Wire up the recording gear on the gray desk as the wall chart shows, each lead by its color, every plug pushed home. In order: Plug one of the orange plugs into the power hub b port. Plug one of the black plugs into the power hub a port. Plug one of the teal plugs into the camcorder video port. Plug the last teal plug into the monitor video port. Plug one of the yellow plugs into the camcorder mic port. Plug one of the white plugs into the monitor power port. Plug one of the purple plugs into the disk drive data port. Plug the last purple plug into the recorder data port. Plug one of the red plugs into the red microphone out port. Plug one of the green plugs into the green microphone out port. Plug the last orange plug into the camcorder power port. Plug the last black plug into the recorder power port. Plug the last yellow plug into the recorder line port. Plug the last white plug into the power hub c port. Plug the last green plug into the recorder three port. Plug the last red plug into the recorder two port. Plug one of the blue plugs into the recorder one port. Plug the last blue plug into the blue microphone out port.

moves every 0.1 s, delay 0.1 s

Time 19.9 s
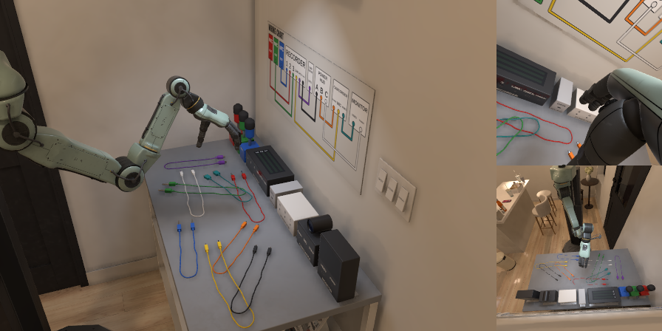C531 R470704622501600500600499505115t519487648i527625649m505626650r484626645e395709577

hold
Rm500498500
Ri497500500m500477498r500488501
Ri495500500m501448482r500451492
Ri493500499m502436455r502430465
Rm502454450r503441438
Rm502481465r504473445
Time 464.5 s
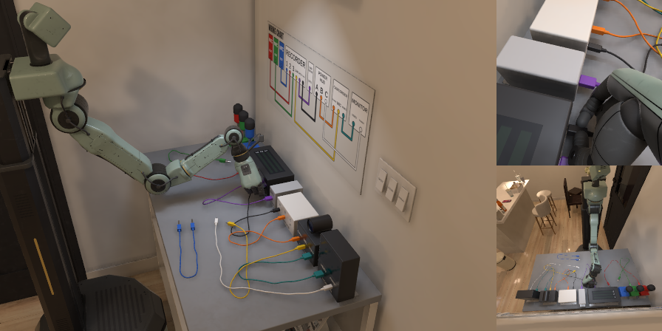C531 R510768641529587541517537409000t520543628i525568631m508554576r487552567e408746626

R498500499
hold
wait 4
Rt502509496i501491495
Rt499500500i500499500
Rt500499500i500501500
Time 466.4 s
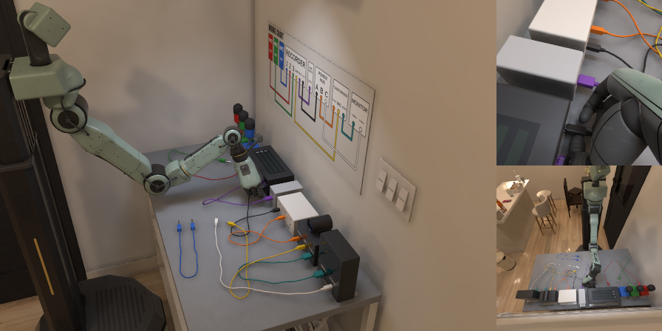C531 R509769641529586541517537409011t522535629i523577630m508552587r487548577e408746626

Rm500500501r500500502
hold
R499498499
R497495497
R493489493
R489483490
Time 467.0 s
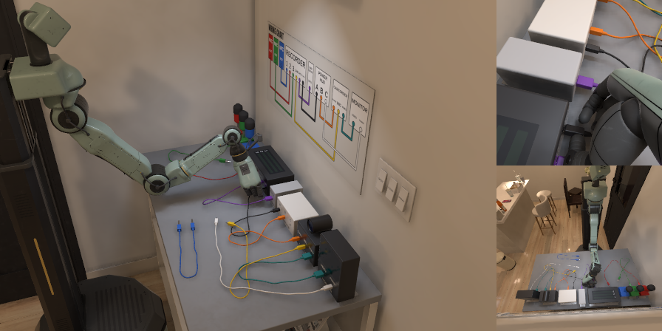C531 R509767640530586541518537409009t522536629i523577630m508552589r487549580e408746626

R489482488499497500500
R490487487498491500500
R492492488497487499500
R494495489496485498500
R495497489496484498500
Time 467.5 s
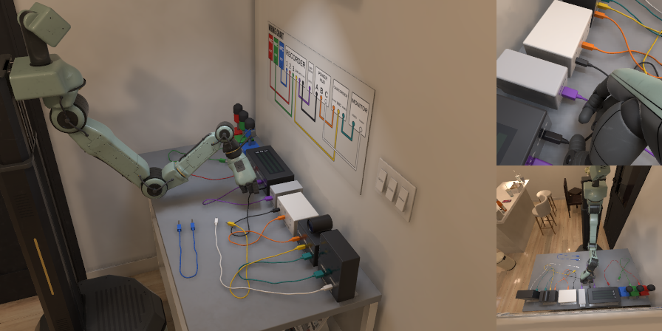C531 R503760634526587541529534410009t522536629i523577630m508552589r487549580e405749622

R494498489497484499500
R494498489497484498500
R495497490497484498500
R494497490497485498500
R494497490496485498500
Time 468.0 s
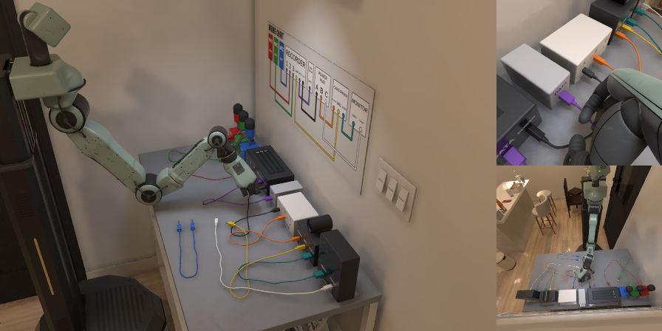C531 R500758628515589542556527422009t522536629i523577630m508552589r487549580e402752617

R494498489496485498500
R495498490497484498500
R495497490497485498500
R495497491497487499500
R496498493498490499500
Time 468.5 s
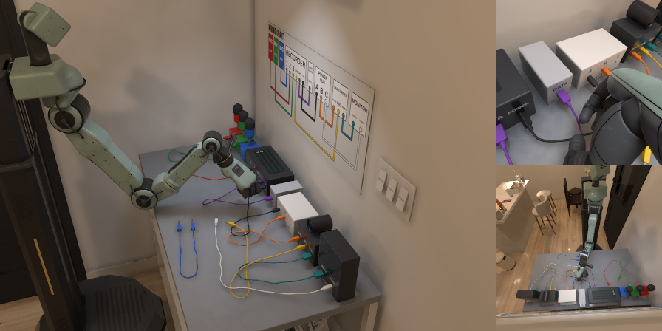C531 R496757623508592539576520439009t522536629i523577630m508552589r487549580e399754612

R498499495499493499500
R499499497499496500500
hold
hold
hold
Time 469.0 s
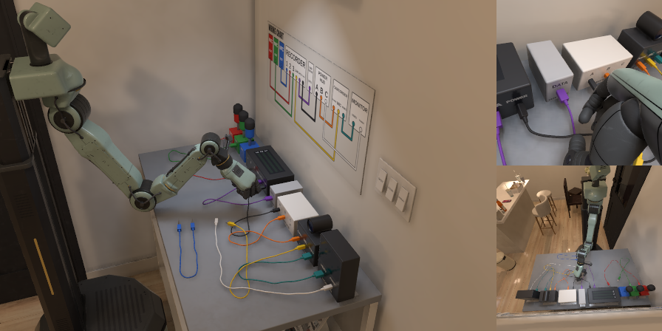C531 R495756620503593537585517450009t522536629i523577630m508552589r487549580e399754610

hold
R500501500
Re495497500
Re493493500
Re491491500
Re490490500
Re490488500
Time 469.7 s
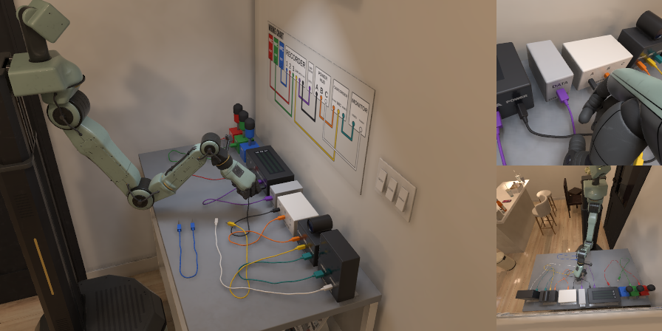C531 R495756620503593537585517450009t522536629i523577630m508552589r487549580e396751610

Re489487500
Re489487500
Re490487500
Re491488500
Re492489500
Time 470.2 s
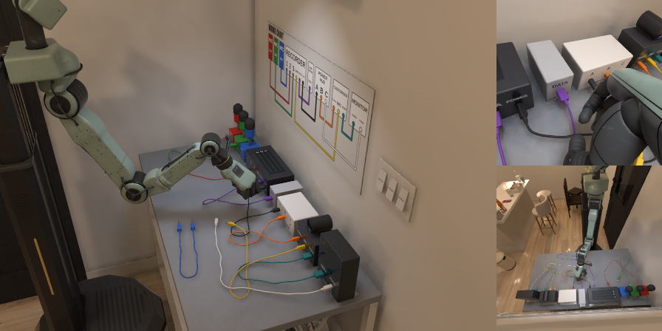C531 R495757620503593537585517450009t522536629i523577630m508552589r487549580e391744610

R500499500e494491500
hold
Re497497500
hold
hold
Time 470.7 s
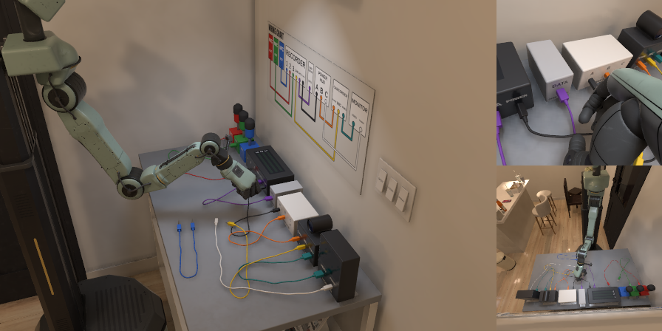C531 R495757620503593537585517450009t522536629i523577630m508552589r487549580e389740610

hold
hold
R499499499500498499500
R498500497500495499500
R498502493500491499500
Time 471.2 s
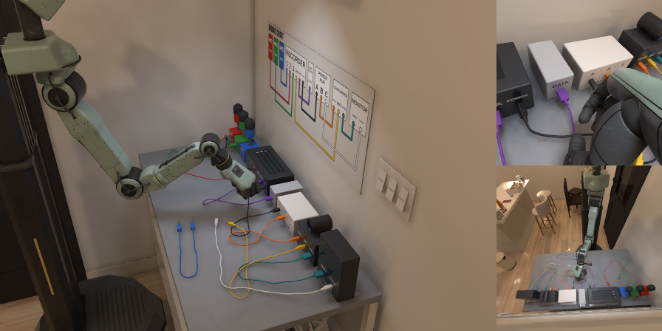C531 R494756620503593537586516452009t522536629i523577630m508552589r487549580e388740610

R497503490499488498500
R496503489499486497500
R496502488499484497500
R495502487498483498500
R495503486498483497500
